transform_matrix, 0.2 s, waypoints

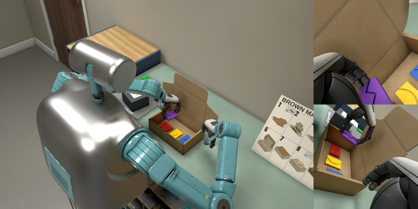R 446 -202 143, 7 11 -99, 50 86 14, 70, tips 15 5 124, 21 89 126, 4 89 125. L 451 36 122, -1 0 -100, -99 13 1, 55, tips 16 -9 124, 21 -79 125, 4 -80 125. Base. Camera -326 -693 1146, 51 54 -67, 73 -69 0
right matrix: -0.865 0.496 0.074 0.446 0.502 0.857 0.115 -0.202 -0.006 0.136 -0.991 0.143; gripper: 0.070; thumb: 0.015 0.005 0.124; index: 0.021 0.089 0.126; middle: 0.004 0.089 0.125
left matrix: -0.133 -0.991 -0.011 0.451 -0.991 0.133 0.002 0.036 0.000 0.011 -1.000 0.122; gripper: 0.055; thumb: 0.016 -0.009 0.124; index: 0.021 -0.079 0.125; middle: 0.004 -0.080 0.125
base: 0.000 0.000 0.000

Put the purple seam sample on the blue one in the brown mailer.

right matrix: -0.865 0.496 0.074 0.446 0.501 0.857 0.116 -0.202 -0.006 0.138 -0.990 0.143; gripper: 0.069; thumb: 0.015 0.004 0.124; index: 0.022 0.090 0.126
left matrix: -0.089 -0.996 -0.005 0.453 -0.996 0.089 0.002 -0.017 -0.002 0.005 -1.000 0.123; gripper: 0.040; thumb: 0.017 -0.024 0.123; index: 0.021 -0.070 0.124; middle: 0.004 -0.076 0.124
